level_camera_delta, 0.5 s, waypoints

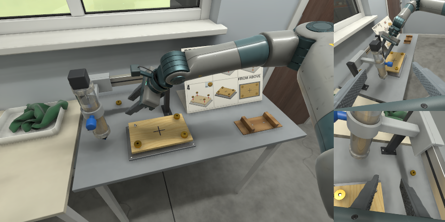R -135 414 460, -61 75 27, 5 -30 95, 51. L -384 182 181, 71 44 55, 62 0 -79, 110. Base. Head -14 44. Camera 572, 0 70 72, 100 0 0

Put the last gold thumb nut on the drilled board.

R447587615495542558500 L500500500 B500500500
